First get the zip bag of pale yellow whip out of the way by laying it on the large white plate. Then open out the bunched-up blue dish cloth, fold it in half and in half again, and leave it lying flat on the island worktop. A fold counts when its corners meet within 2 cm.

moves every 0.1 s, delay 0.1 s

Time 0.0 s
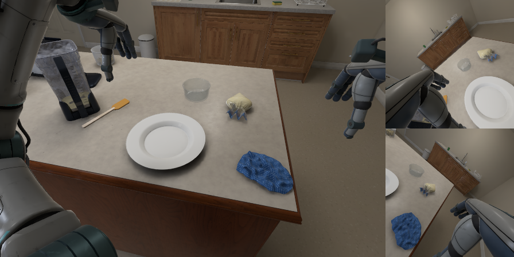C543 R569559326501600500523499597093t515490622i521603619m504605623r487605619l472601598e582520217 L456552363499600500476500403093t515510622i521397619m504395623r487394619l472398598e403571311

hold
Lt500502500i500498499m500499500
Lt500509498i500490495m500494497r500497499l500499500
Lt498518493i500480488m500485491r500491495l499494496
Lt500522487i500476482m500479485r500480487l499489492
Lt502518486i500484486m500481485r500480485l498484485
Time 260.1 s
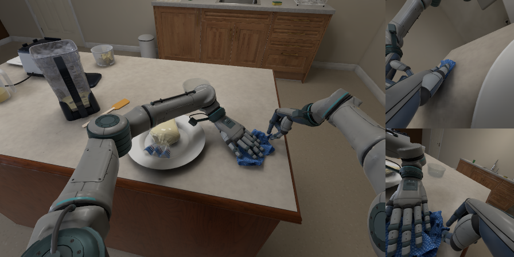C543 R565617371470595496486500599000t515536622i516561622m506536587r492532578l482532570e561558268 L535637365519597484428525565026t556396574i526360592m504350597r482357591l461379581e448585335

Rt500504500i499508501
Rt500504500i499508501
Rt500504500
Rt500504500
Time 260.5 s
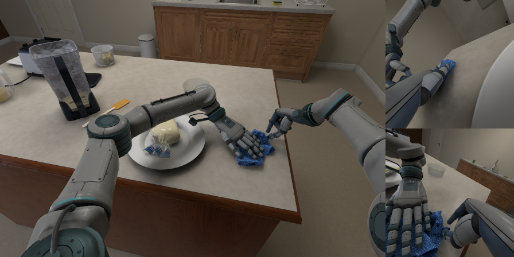C543 R565617371470595496486500599000t515539622i515570623m506536587r492532578l482532570e561558268 L535637365519597484428525565027t556396574i527360592m504350597r482357591l461379581e448585335

Rt500504500
Rt499505500 Li500500501
Lm500503504
Rt499506499
Rt499507499
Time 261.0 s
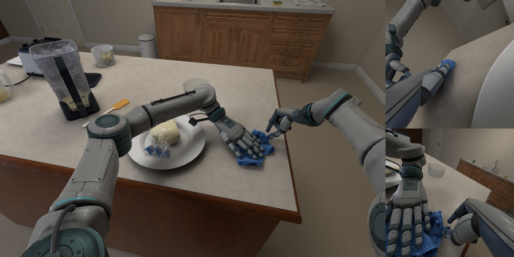C543 R565617371470595496486500599000t516541623i515571623m506537588r492532578l482532570e561558268 L535637365519597484428525565027t556396574i527360592m504350597r482357591l461379581e448585335

hold
Rt499504498i500497500
Rt500509495i501492499m500498497r500499498l500500499
Rt499507498i500494499m500499499r500499500l500500501
Rt499505499i500496499
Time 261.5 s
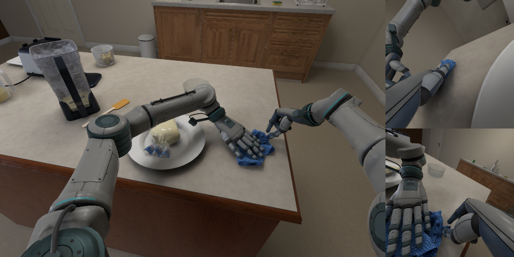C543 R565617371470595496486500599000t516544622i515566623m506538587r492531578l482532570e561558268 L535637365519597484428525565027t556396574i527360592m504350597r482357591l461379581e448585335

Rt499503500i500501500 Li499500500
R500500499500502501500t499505499i500502501 Lm500504504
R501500497501507502500
R502499495503511502500i500500501 Li500500499
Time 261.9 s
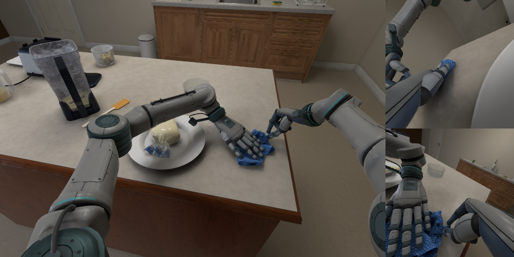C543 R565617370469595497489499599000t516543624i515566623m506538588r492531579l482532571e561554267 L535637365519597484428525565027t556396574i526360592m505350597r482357591l461379581e448585335

R502498494503513502500i500497499 Li500500499
R502499493503514502500i501495499 Li500500499
R502500494503514502500i500498500 Li500501500
R502500494503513502500t499502498i500502500 Lm500503505
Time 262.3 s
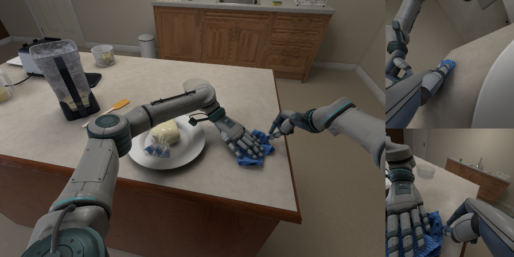C543 R566617368466594509509494599000t516543624i516562622m506538588r492531579l482532571e559543262 L535637365519597484428525565027t556396574i526359591m504350597r482357591l461379581e448585335

R502500494503513502500 Li500500501
R501500494503513502500i500498500 Li500500501
R499501494503513502500t498500499i500496499e502487490 Lm500503504
R499503494503513502500i500495499e506489490 Lm500502503
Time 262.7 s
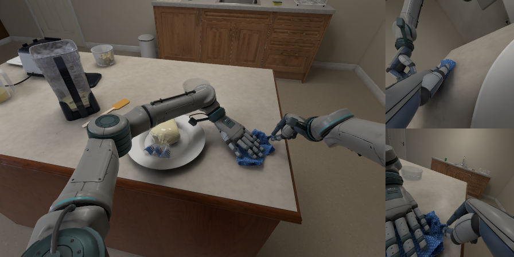C543 R566617366466592520529490595000t517543622i516563622m506538587r492531579l482532571e559536258 L535637365519597484428525565027t556396574i526359592m504350597r482357591l461379581e448585335

R499504494503513501500
R499503494504514501500t499500500i500503501 Lm500502502
R498503494504513502500
R499504493503513502500i500498500 Lm500502502
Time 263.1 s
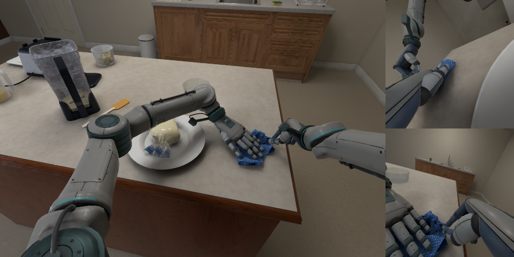C543 R566618363469589532548485586000t516542622i516561622m506537587r492531579l482532571e566534253 L535637365519597484428525565027t556396574i526360592m504350597r482357591l461379581e448585335

R499504493503513502500e525506491 Lm500502502
R498502496503511501500 Lm500502502
R499501498502506500500i501495499 Li501501500m500502502
Lm500503503
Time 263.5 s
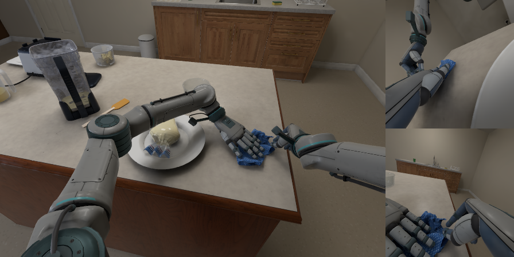C543 R565619361473587541563483576000t516541623i516558622m506537587r492531579l482532571e573535251 L535637365519597484428525565027t556396574i526360592m504350596r482357591l461379581e448585335

Ri501496499 Lm500504503
R500501501i501496499
Rt499501499e504502500 Li500501502m500504504
Ri500497499e513507498
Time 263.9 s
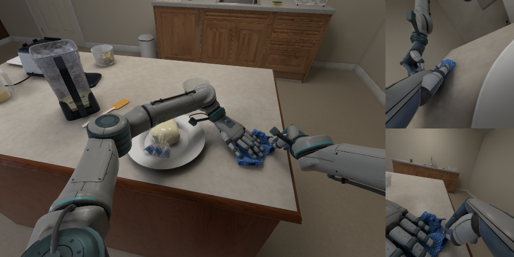C543 R565619361474587542563483576000t516541623i517554621m506537587r492531579l482532571e574536251 L535637365519597484428525565026t556396574i527360592m504351596r482357591l461379581e448585335

Ri500496499e521512495
Re523516495 Li500500501m500503504
R502496500t499490499i498512502e518511494
R503487501500499500500e506499493 Lm500504505
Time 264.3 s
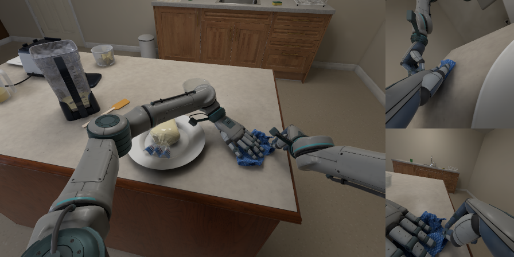C543 R565619361474587542563483576000t516540622i517552620m506537587r492531579l482532571e583541248 L535637365519597484428525565026t556396574i527360593m504351597r482357591l461379581e448585335

R503484502499496500500t499491500 Lm500503505
R503489504496491499500
R502495507495487499500 Li500500499
R501496509496485499500 Li500500499m500503503
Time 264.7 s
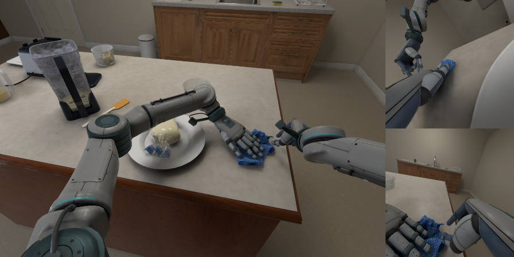C543 R566613362471589536556485582006t515530622i515564623m506537587r492531579l482532571e580538248 L535637365519597484428525565026t556396574i527360593m504350597r482357591l461379581e448585335

R501498508496485498500 Lm500502502
R503499508495485498500
R503499508495483498500 Lm500502502
R502499509495482498500
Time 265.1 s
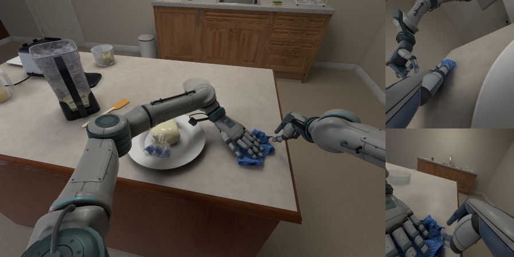C543 R566612365466592522536490593006t515530622i515565623m506537587r492531579l482532571e590553249 L535637365519597484428525565027t556396574i527360592m504350597r482357591l461379581e448585335

R501498510494482498500 Li500500501m500503503
R500501509494483498500 Lm500504504
R498507507496485498500
R495512505497489499500
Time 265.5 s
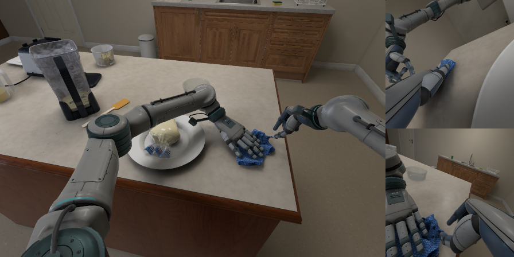C543 R567612368465594505510498599006t515530622i515565623m506537587r492531579l482532571e587565256 L535637365519597484428525565027t556396574i527359592m504350596r482357591l461379581e448585335

R494517503 Li500500499
R495515501500499500500
R497508500 Li500501500
hold
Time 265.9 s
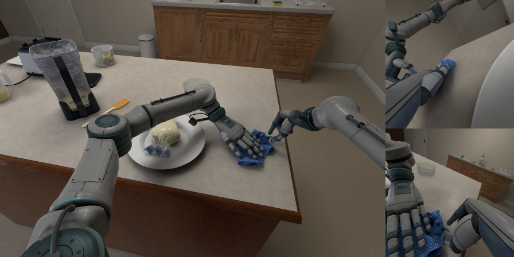C543 R565619369466594501503500600006t515530622i515565623m506537587r492531579l482532571e585569258 L535637365519597484428525565027t556396574i527359591m504350596r482357591l461379581e448585335

R500500501 Li500500501
Li500501502
R499500500 Li500500501
R497500499
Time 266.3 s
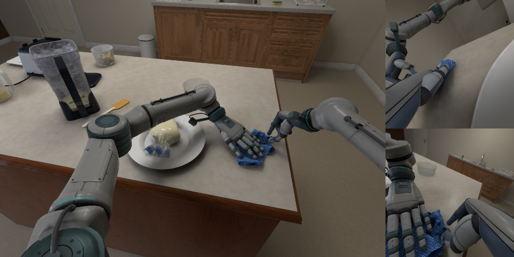C543 R565619369466594501503500600006t515530622i515565623m506537587r492531579l482532571e585569258 L535637365519597484428525565027t556396574i527360592m504350597r482357591l461379581e448585335

R497500499 Lm500504505
hold
Li500500499
hold
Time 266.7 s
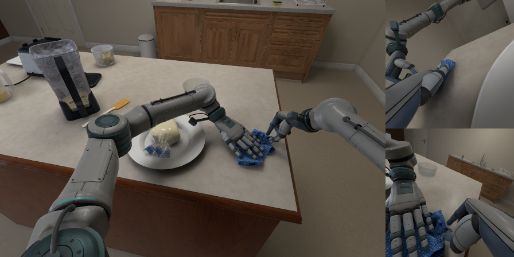C543 R564618369466594501503500600006t515530622i515565623m506537587r492531579l482532571e586568258 L535637365519597484428525565027t556396574i527359591m504350597r482357591l461379581e448585335

hold
Rt500502500i500499500
Rt500506500i501495499
Rt500506500
Rt500506500
Rt500505500i499503501
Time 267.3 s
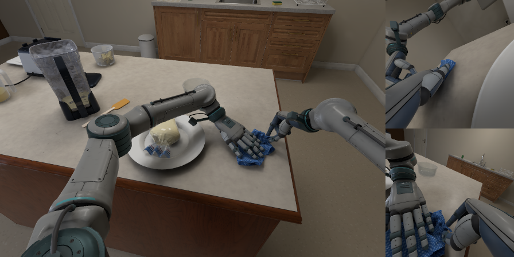C543 R564618369466594501503500600000t515536622i516560622m506537587r492531579l482532571e586568258 L535637365519597484428525565027t556396574i527359591m504350597r482357591l461379581e448585335

Rt500505500i499504501
Rt500505500i499508501
Rt500505500
Rt500505499
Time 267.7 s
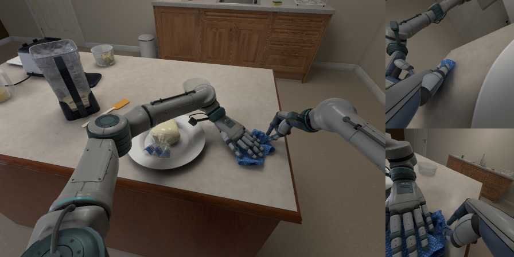C543 R564618369466594501503500600000t515540623i515567623m506537587r492531579l482532571e586568258 L535637365519597484428525565027t556396574i527359591m504350597r482357591l461379581e448585335

Rt500506499
Rt500505497i500494499m500498498r500500498l500500499
Rt500508496i501490498m501498496r500499497l501500498 Lm501503504
Rt499505499i500496499m500499499r500500499l500501500
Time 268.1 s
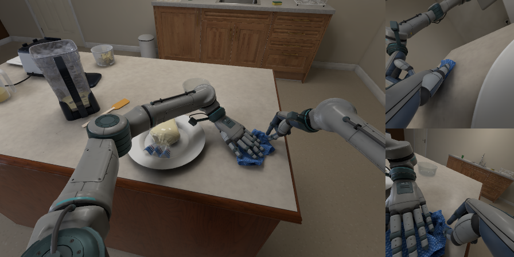C543 R564618369466594501503500600000t516543621i516563622m506537587r492531578l482532569e586568258 L535637365519597484428525565027t556396574i527359591m504350597r482357591l461379581e448585335

Rt499502500i500501500
Ri499504501
Rt499504500i499504501 Lm500503503
Ri500501500
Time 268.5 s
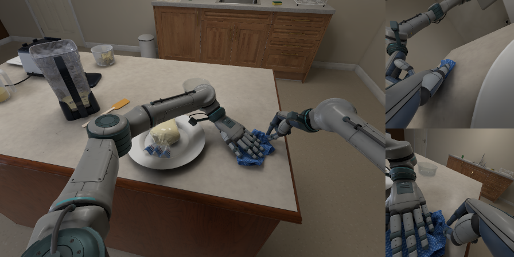C543 R564618369466594501503500600000t516542623i515565623m506538587r492531578l482533570e586568258 L535637365519597484428525565027t556396574i527359591m505350597r482357591l461379581e448585335

Rt499505499i500497499 Lm500504504
Rt499506499i500497500
Ri500501500
hold
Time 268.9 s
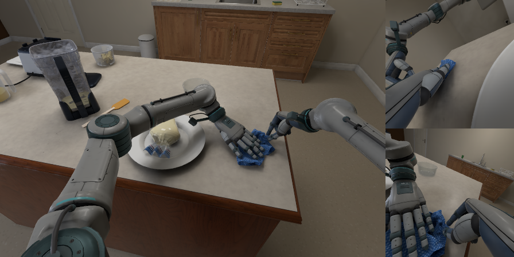C543 R564618369466594501503500600000t516542624i516563622m506538588r492531578l482533570e586568258 L535637365519597484428525565027t556396574i527359591m504350597r482357591l461379581e448585335

Ri500498500
Ri500496499
Rt499506498i500495499
Ri500497500
Ri499503501
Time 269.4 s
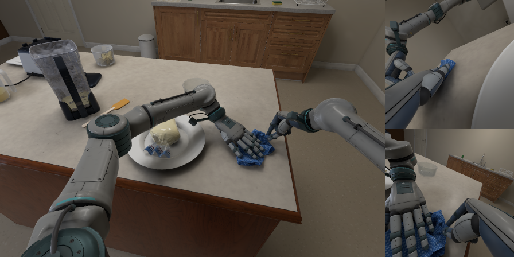C543 R564618369466594501503500600000t516543624i516560622m506538588r492531578l482533570e586568258 L535637365519597484428525565027t556396574i527359591m504350597r482357591l461379581e448585335

Ri500502500
Ri501496499
Ri500499500 Lm500504505
Ri499503501
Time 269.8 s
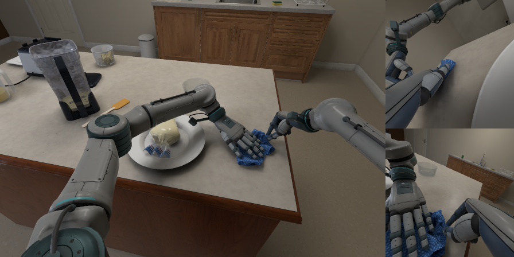C543 R564618369466594501503500600000t516543624i516560622m506538588r492531578l482533570e586568258 L535637365519597484428525565027t556396574i527359591m504350597r482357591l461379581e448585335

Ri499504501
Ri501497499
Ri501496499
hold
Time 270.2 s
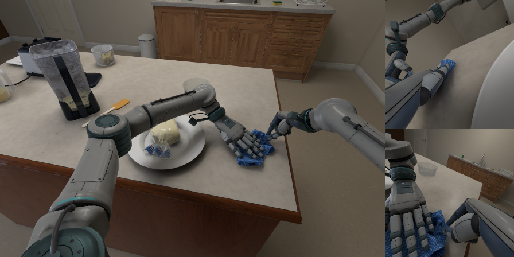C543 R564618369466594501503500600000t516543624i516560622m506538587r492531578l482533570e586568258 L535637365519597484428525565027t556396574i527359591m504350597r482357591l461379581e448585335

Ri499505501
hold
Ri499504501
Ri499500500
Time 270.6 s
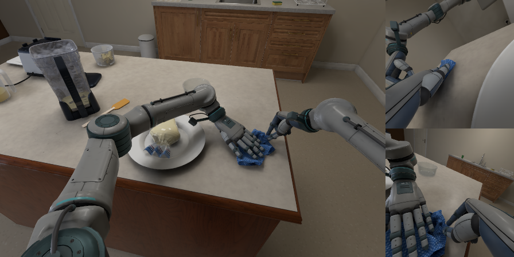C543 R564618369466594501503500600000t516543624i516564623m506538587r492531578l482533570e586568258 L535637365519597484428525565027t556396574i527359591m504350597r482357591l461379581e448585335

Ri500498499
Ri501496499
Ri500499500
Ri500504501
Ri502494499
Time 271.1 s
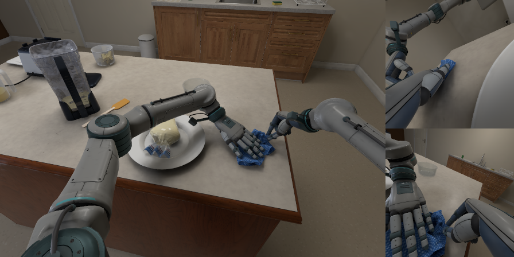C543 R564618369466594501503500600000t516544624i516562622m506538587r492531578l482533570e586568258 L535637365519597484428525565027t556396574i527359591m504350597r482357591l461379581e448585335

hold
hold
Ri502494498
hold
Ri502493498
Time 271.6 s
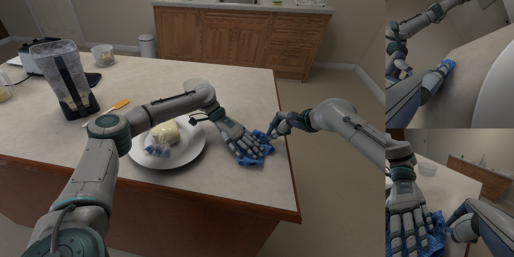C543 R564618369466594501503500600000t516542624i519556621m506538587r492531578l482533570e586568258 L535637365519597484428525565027t556396574i527359591m504350597r482357591l461379581e448585335

Ri501492498
Lm500504504
Ri501495499
Ri501499500
Ri501501500
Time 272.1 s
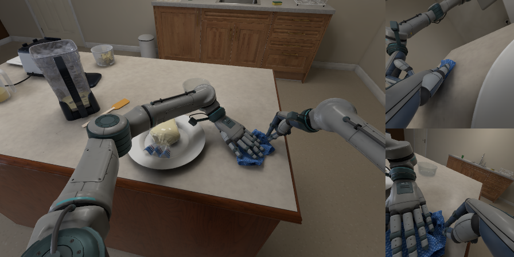C543 R564618369466594501503500600000t516542624i521555621m506538587r492531578l482533570e586568258 L535637365519597484428525565027t556396574i527359591m504350597r482357591l461379581e448585335

hold
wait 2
R500500498501505500500 Lm500504505
R501500495503511501500
R502499494504513501500e512484486
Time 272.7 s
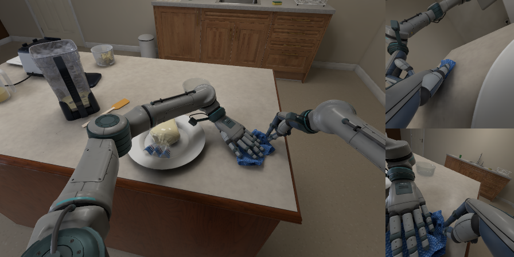C543 R564618368465594506511498599000t516542624i522555621m506538587r492531578l482533570e588565255 L535637365519597484428525565027t556396574i527359591m505350597r482357591l461379581e448585335

R502499494504512501500e508482488
R501499494503512502500e503478490
R501500494503512502500
R500501494503512501500
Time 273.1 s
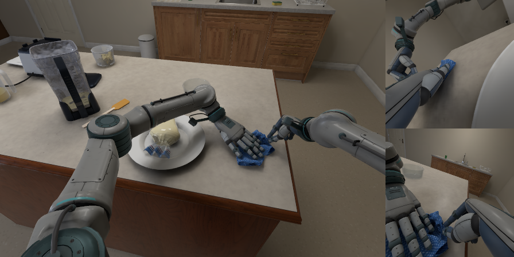C543 R564618366465592518529493595000t516542624i522555621m506538587r492531578l482533570e590556251 L535637365519597484428525565027t556396574i527359591m504350597r482357591l461379581e448585335

R499501494504512500500
R499501495504512500500
R499502495503512500500e462463505
R500502495503512500500e462471505
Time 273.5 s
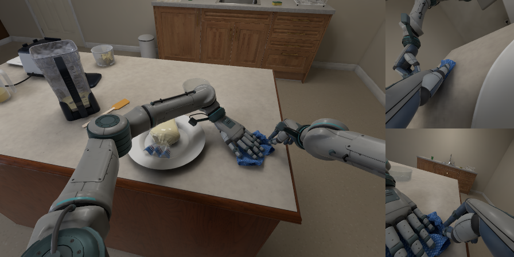C543 R564619364469591529546487588000t516542624i522555621m506538587r492531578l482533570e578540251 L535637365519597484428525565027t556396574i527359591m504350597r482357591l461379581e448585335

R500502495503511500500
R499502495503511501500
R499502496503512501500
R499502497503509500500
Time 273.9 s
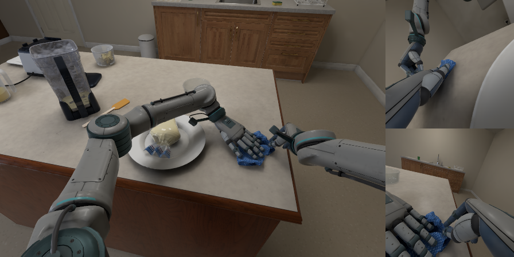C543 R564619361475589538560484578000t516542624i522555621m506538587r492531578l482533570e575537251 L535637365519597484428525565027t556396574i527359591m504350597r482357591l461379581e448585335

hold
R499501500500501500500
hold
hold
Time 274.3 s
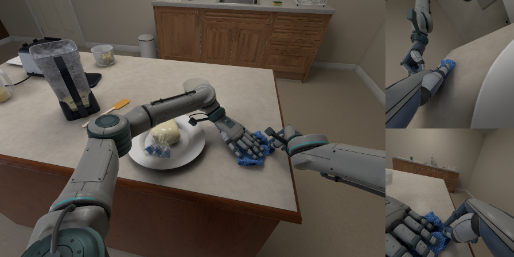C543 R564619361476589540563482576000t516542624i522555621m506538587r492531578l482533570e576538251 L535637365519597484428525565027t556396574i527359591m504350597r482357591l461379581e448585335

R501501501 Lm500504504
R501503501
R501506500
R501506500
hold
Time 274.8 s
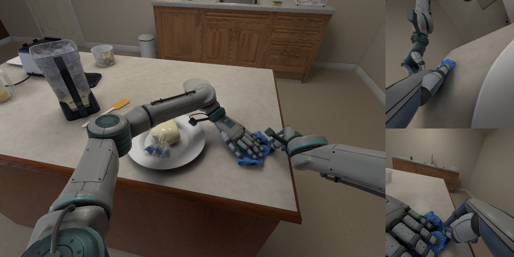C543 R564621361476589540563483576000t516542624i522555621m506538587r492531578l482533570e577539251 L535637365519597484428525565027t556396574i527359591m504350597r482357591l461379581e448585335

R500501501
hold
R500501500
hold
L500495500
L500485500
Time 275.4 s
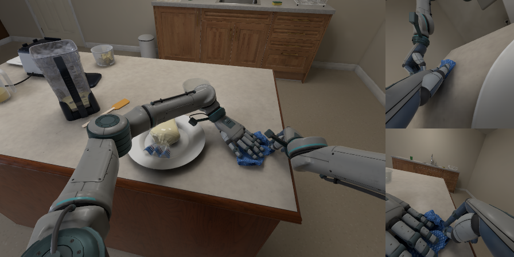C543 R564622361476589540563483576000t516542624i522556621m506538587r492531578l482533570e577539251 L535637365519597484428525565027t556396574i527359591m504351597r482357591l461379581e448585335

L501477503m500501502
L502475507m500498498
L503480514m500497497e514497502
L504487521
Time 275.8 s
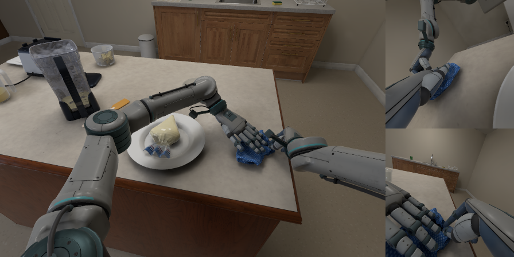C543 R564622361476589540563483576000t516542624i522556621m506538587r492531578l482533570e577539251 L535627367518597484428524565026t556396574i527359591m504352599r482357591l461379581e450582336

L505496523m500498498
L505502521
L504511514500500500500
L503520505
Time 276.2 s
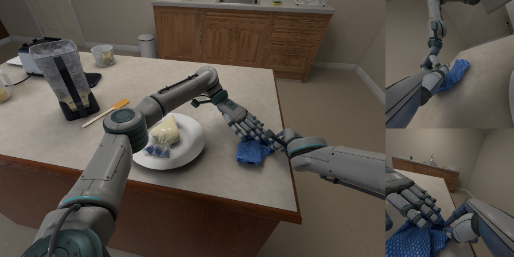C543 R564622361476589540563483576000t516542624i522556621m506538587r492531578l482533570e577539251 L537626376518597484428524565027t556396574i527359591m504350597r482357591l461379581e462582336

L501524500
L500522500
L500516500
hold
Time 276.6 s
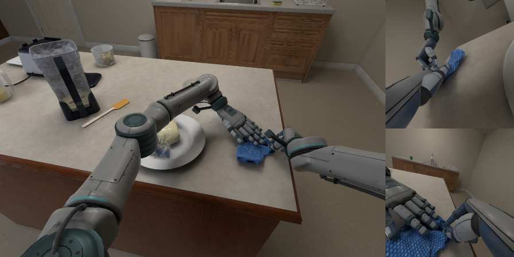C543 R564622361476589540563483576000t516542624i522556621m506538587r492531578l482533570e577539251 L538635377518597484428525565027t556396574i527359591m504350597r482357591l461379581e465586335

hold
hold
Li500501501
hold
Rt499504498i499499500 Li500502502
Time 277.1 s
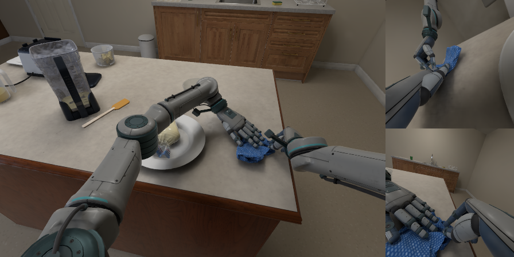C543 R564622361476589540563483576000t516542624i522556621m506538587r492531578l482533570e577539251 L538636377518597484428525565028t556396574i527358590m504350597r482357591l461379581e464586336

Rt499489497i494507501 L500501500i500503503
Rt499487496i493510501 L500503500
R500499501t499488498i495508501
R501498502t499496500i498502500
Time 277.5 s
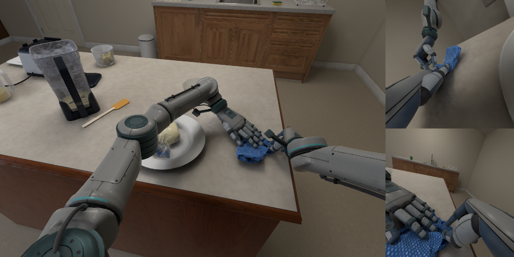C543 R564622361476589540563483576002t515533621i516563622m506537586r492531578l482533570e577539251 L538636377519597484428525565027t556396574i527359591m504350596r482357591l461379581e464586336

R502499502t500500501i500499500 L500502501i499503503
hold
Lm500501500r501501501
R500500501 L500502500i500502503
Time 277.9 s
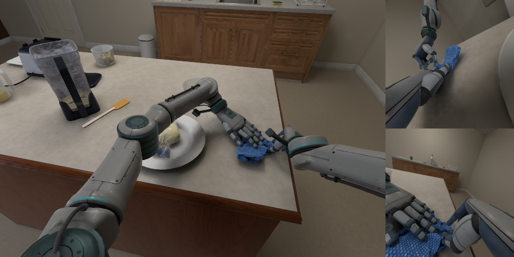C543 R564621362476589540563483576004t515532622i516563622m506537586r492531578l482533570e577539251 L538637377519597484428525565027t556396574i526360592m504349596r482357591l461379581e465586336

Li500502504r501502502
Lr500502502
Lm500501501r500502502
Lm500501502
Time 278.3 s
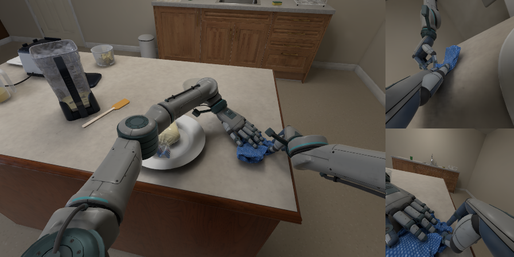C543 R564621362476589540563483576003t515532622i516563622m506537586r492531578l482533570e576539252 L538637377519597483428525565027t556396574i527360592m504350596r483359593l461379581e465586336

R500500500 Li500502502
R502493497 Li500501501m500500501
R505482492500499500500
R507480489500494500500
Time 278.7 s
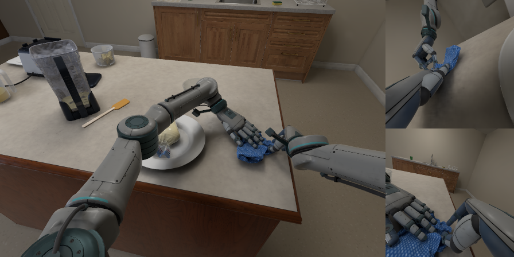C543 R565619361476588540563482576003t515532622i516563622m506537586r492531578l482533570e577536249 L538637377519597483428525565027t556396574i527360592m504350597r483359593l461379581e465586335

R507486490500488499500
R506493493499484499500 Li500502501
R505496494499482499500
R504495495500482499500 Li500503502
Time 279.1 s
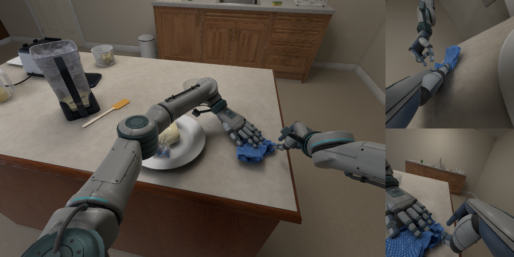C543 R567613357470589534547482587003t515532622i516563622m506537586r492531578l482533570e576532245 L538637377519597483428525565027t556396574i527360592m504350597r483359593l461379581e464586336

R505495494500482499500e483491503 Lr500500501
R505495494500483499500 Li500503503
R505496494499483499500 Li500504504m500501501
R505497494499482499500
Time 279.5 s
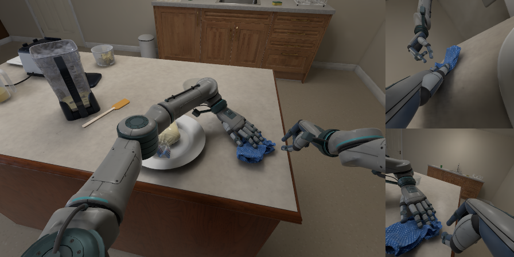C543 R569611354464590525522482596003t515532622i516563622m506537586r492531578l482533570e572529246 L538637377519597483428525565026t556396574i527361592m505350596r482359593l461379581e465586336

R504496494500482499500 Li500503504r500501500
R504496494500482499500 Lm500501501r500500499
R504496495499482499500 Li500503504
R503498496499487499500 Li500502503
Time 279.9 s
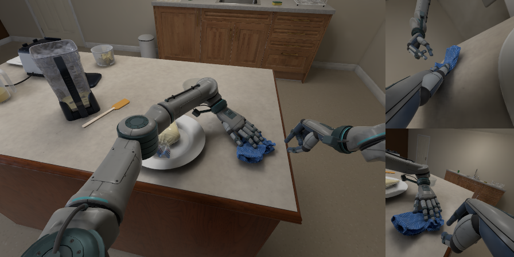C543 R571609350461591515494482598003t515532622i516563622m506537586r492531578l482533570e573532248 L538636377519597483428525565026t556396574i527361593m505350597r482359593l461379581e465586336

Li500501502
R500499500500499500500 Lm499501501
hold
hold
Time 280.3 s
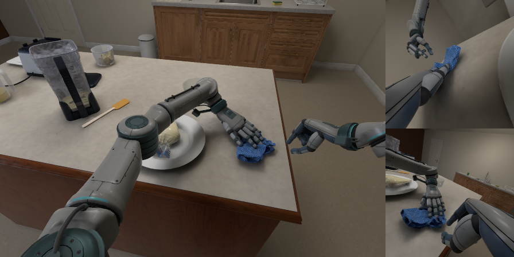C543 R572609349461591511486483597003t515532622i516563622m506537586r492531578l482533570e574533248 L538636377519597483428525565026t556396574i527360593m504350597r482359592l461379581e465586336

Li500501502
hold
Rt505503501i500506501m500500502
Rt529515497i500526500m499509517r499501506l500501502 Li500501501m500502502
Rt546532485i503555488m497552537r495526533l497507516 Li500502502
